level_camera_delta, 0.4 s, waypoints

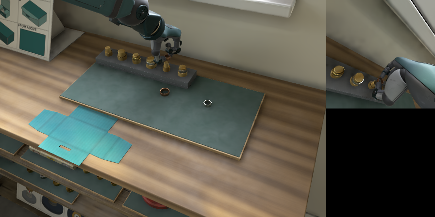R -13 516 707, 0 100 0, 72 0 69, 6, tips 18 31 106, 18 60 108, 7 44 65. Camera 584, -4 71 71, 100 5 0

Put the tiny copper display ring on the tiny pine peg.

R499504502500500500494t500502499i500495497m500500500
